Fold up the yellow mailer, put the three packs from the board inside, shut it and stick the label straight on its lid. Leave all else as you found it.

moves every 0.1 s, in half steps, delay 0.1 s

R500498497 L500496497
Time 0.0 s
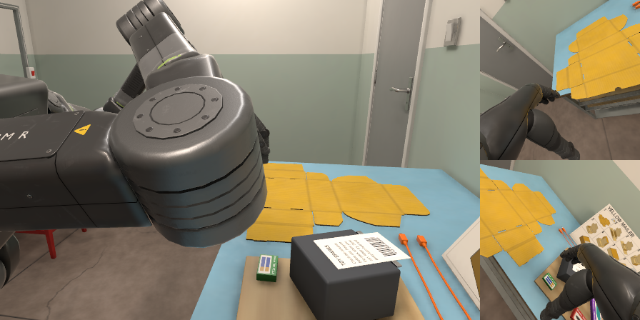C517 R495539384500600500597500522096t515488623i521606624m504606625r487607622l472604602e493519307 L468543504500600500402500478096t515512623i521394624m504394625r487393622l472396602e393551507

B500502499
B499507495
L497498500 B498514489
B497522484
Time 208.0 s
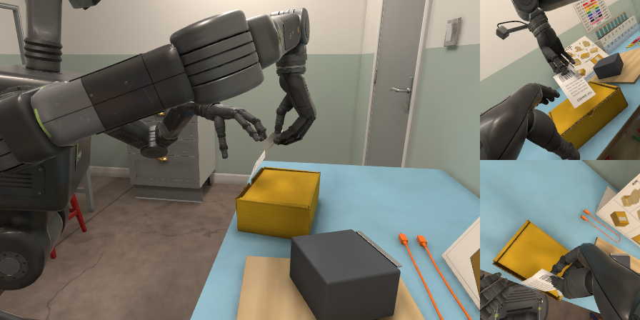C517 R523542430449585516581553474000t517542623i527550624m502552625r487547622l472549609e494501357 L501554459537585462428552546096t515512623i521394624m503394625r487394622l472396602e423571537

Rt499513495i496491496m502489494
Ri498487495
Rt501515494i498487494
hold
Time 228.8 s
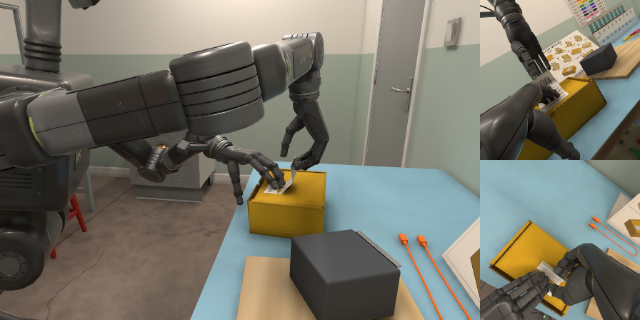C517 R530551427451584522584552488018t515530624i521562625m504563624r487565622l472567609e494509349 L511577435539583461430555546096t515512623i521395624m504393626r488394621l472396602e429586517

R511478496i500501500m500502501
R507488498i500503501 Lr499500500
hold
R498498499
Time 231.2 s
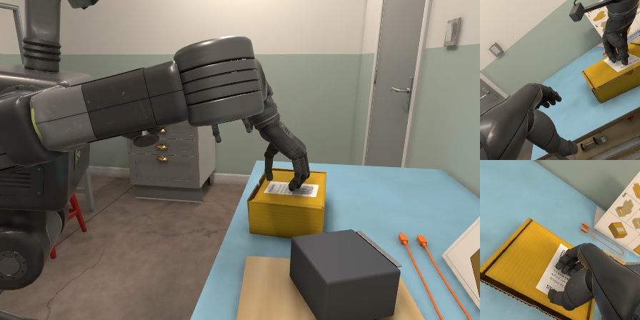C517 R525567432485598514595518475039t515519624i521573625m504572624r487574622l472577609e495508353 L495553492533593486407535514082t515502625i521406626m504405625r488404622l472402605e413563547

L457462598507474510500t500493500i500504500m500507500r500506500l500508502
Ri500502501m500505502r500502500 L457460595507474510500t500494500i500505500m500505500l500507501
Ri500503501 L457460595506474512500t500492500i500507500m500507500r500506500l500505500
Rm500506503 L457460598506474512500r500510500l500505500
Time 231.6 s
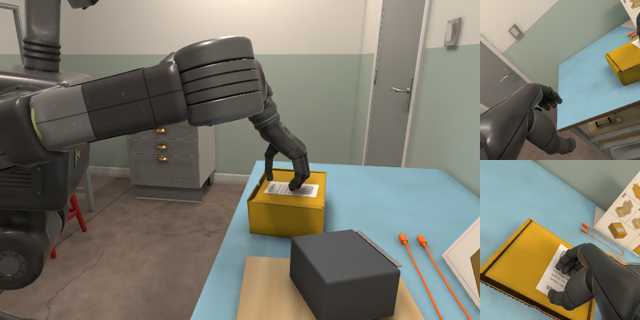C517 R525567432486598514595517475038t515519624i521573625m504572624r487574621l472577609e495508353 L486545515527596497404527496067t515494624i521412625m504413625r488411622l472414609e401553554

Ri500503501m500506503 L461464593507474510500t500495500i500505500m500505500r500505500l500503500
Ri500504501m500507503r500502501 L476476559505484506500t500495500i500505500m500505500r500505500
Rr500500501 L490488523t500496500i500502500m500501500
Rm500507503r500499500 Lt500486499i500507500m500504500
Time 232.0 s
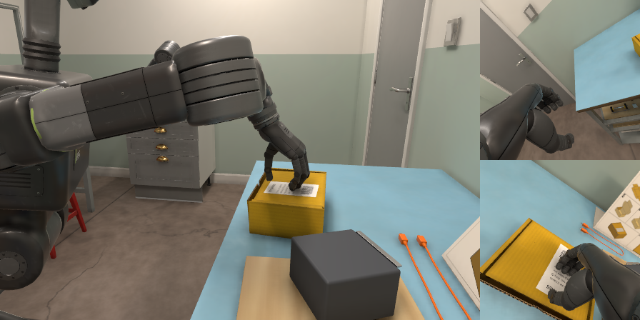C517 R525567432486598514595517475039t515519624i521573625m504572624r487576622l472577609e495508353 L479539530521598503404522483055t515488624i521418625m504419625r488418622l472418609e392544557

Rm500508503 Lt500498500i500502500m500501500
Lt500502500
Rm500509503 Li500498500
Ri500504500
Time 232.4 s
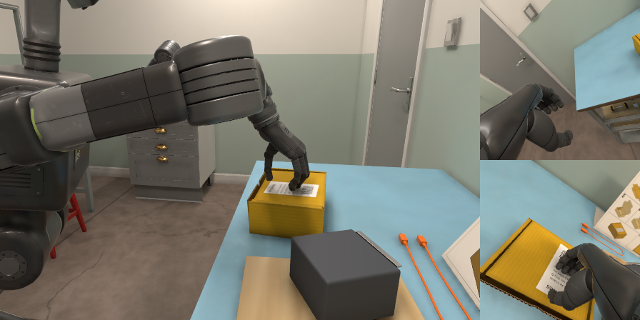C517 R525567432486598514595517475039t515519624i521573625m504572625r487575622l472577609e495508353 L479539530521598503404521483047t515483624i521422625m504421625r488420622l472418609e392544558

L504498498
Ri501504500m500510503
Ri501504501
Rm500511504
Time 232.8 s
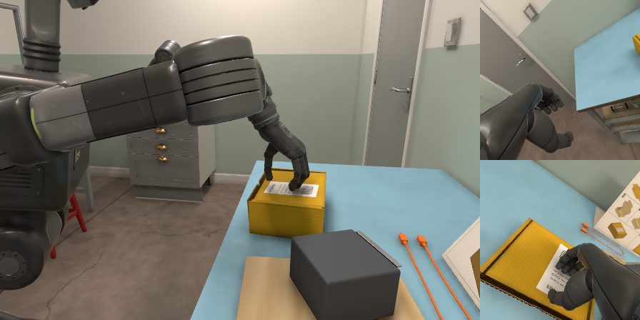C517 R525567432486598514595517475040t515519624i521574625m504573625r487575622l472577609e495508353 L479539530521598503404521483050t515485624i521421625m504420625r488420622l472418609e392544557

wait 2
R499494494
R502474494m500511503
R520472490i499500500
R537480487i499497499m500499499
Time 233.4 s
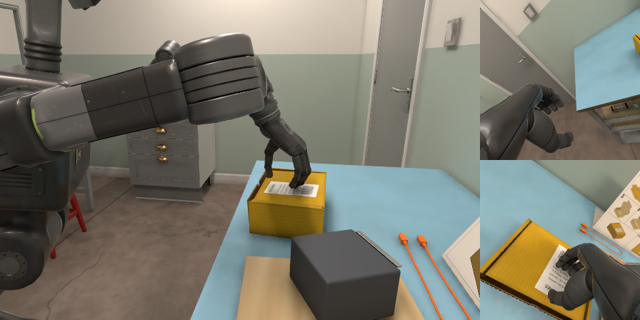C517 R526564432485598514595519475046t515519624i522578626m504583628r487575622l472577609e495507353 L480539530521598503404521483050t515485624i521421625m504420625r488420622l472418609e393544557

R546488485m500493498
R544494485m500492498
R528504489
R509514494
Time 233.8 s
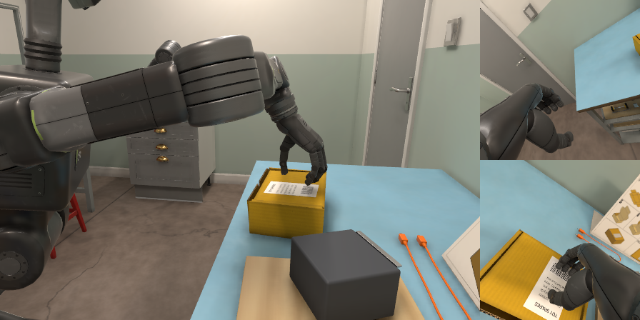C517 R534562429484598514595519475042t515519624i521575625m504576626r487575622l472577609e495508352 L479539530521598503404521483050t515485624i521421625m504420625r488420622l472418609e392544558

R500518497
R498518499
R498520499
R498520499
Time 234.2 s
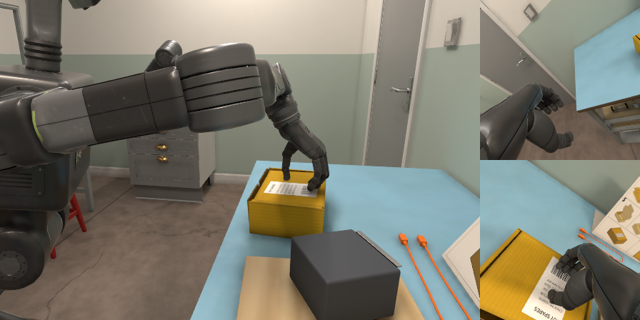C517 R535566429484598514595519475041t515519624i521575625m504575625r487575622l472577609e495510352 L479539530521598503404521483050t515485624i521421625m504420625r488420622l472418609e392544558

Re502504504 L500500497
R496514499
R496514499
Rm500502502
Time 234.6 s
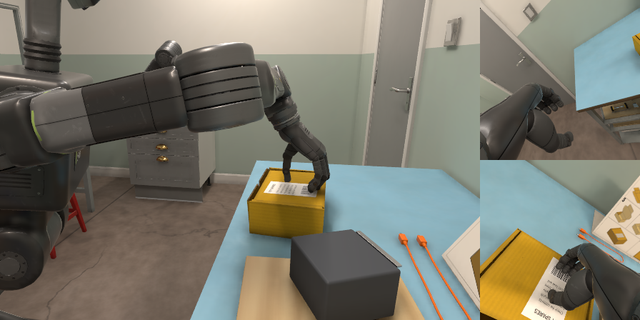C517 R535567429486598514595518475039t515519624i521574625m504573624r487574621l472577609e495510352 L479539530521598503404521483050t515485624i521421625m504420625r488420622l472418609e392545557

Ri501501501r500501500
Rm500503502
Ri501502501
R494508498m500504503
R494498498
R496486499m499504503
R498476499m499504502
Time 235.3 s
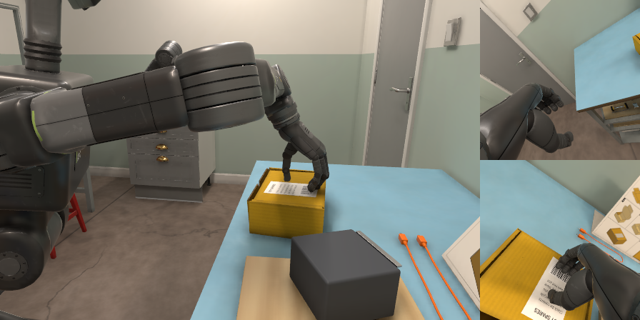C517 R535566429485598514595518475041t515519625i522575626m504574626r487575621l472577609e495509352 L480539530521598503404521483050t515485624i521421625m504420625r488420622l472418609e393545557

R496454495502498501500i499500500m500503500
R492428487501496498500m500499499e488466489
R483422470499488494500i500499499m501497498e481462466
R472436447497478488500e473472440
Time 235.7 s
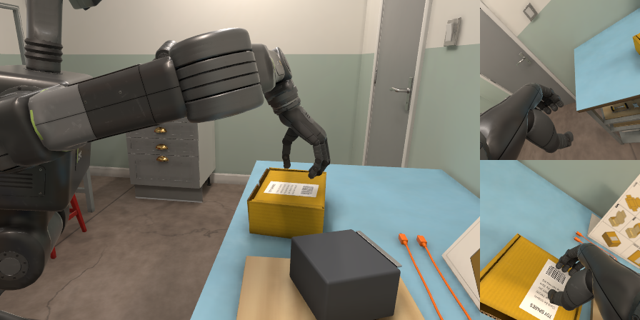C517 R534556428485598514596518477042t515519625i521575626m504576626r487575621l472577609e494506351 L480539530521598503404521483050t515485624i521421625m504420625r488420622l472418609e392544558

R465454429495470484500t500498500i500502500m500501499r500502500l500502500e466488412
R466460422494466481500e459494407
R463460423496466482500
R462462424496466482500
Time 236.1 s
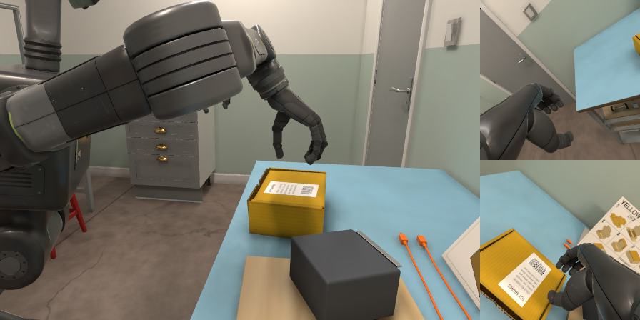C517 R529547416493599509600508494043t515518624i521576626m504576625r487576621l472578609e487502336 L479539530521598503404521483050t515485624i521421625m504420625r488420622l472418609e392544557

R463460425496466482500t500498500i500502500m500502500r500502500l500502500
R463460425494466481500
R463460425494468481500
R462462424496468482500
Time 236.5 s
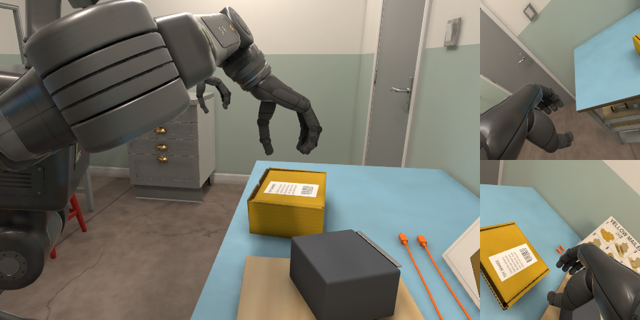C517 R521539400506600505598493520047t514516624i521578626m504578625r487578621l472580609e476505318 L479539530521598503404521483050t515485624i521421625m504420625r488420622l472418609e392544557

R470472440498474486500
R484486468498486493500
R494494491
R500498500
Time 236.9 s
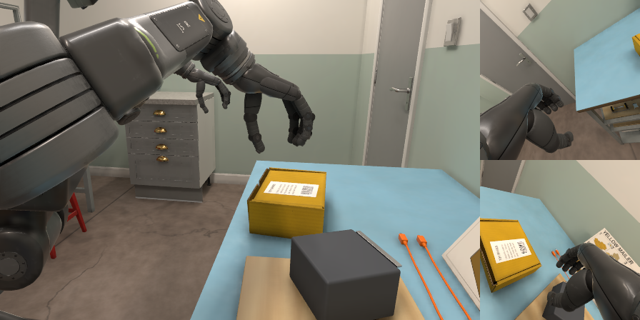C517 R517534390514599505593486534048t514516624i521578626m504578625r487579621l472580609e465510305 L479539530521598504404521483050t515485624i521421625m504420625r488420622l472418609e392544557

hold
hold
hold
hold
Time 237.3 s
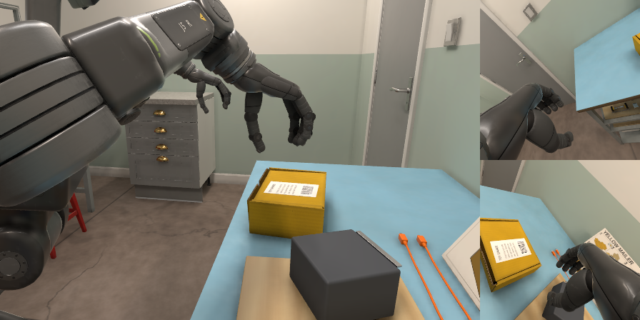C517 R517534390513599504593486534048t514516624i521578626m504578625r487579621l472580609e465510305 L480539530521598503404521483050t515485624i521421625m504420625r488420622l472418609e392544557

R500500497
hold
hold
hold
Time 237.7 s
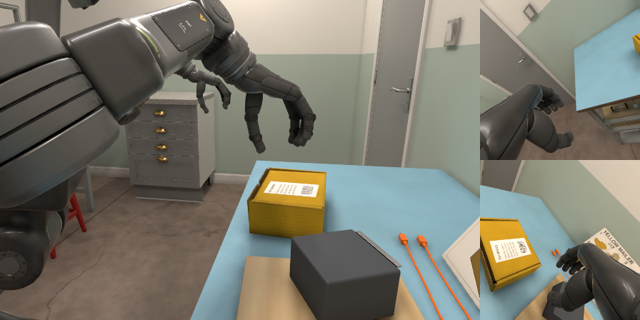C517 R517534390513599504593486534048t514516624i521578626m504578625r487579621l472580609e465510305 L480539530521598503404521483050t515485624i521421625m504420625r488420622l472418609e392544557

hold
hold
hold
hold
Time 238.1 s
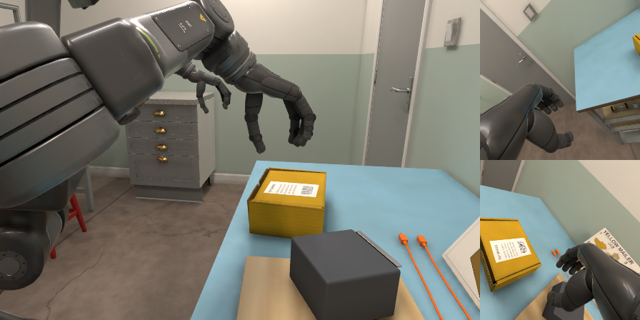C517 R517534390513599504593486534048t514516624i521578626m504578625r487579621l472580609e465510305 L480539530521598503404521483050t515485624i521421625m504420625r488420622l472418609e392544557

done
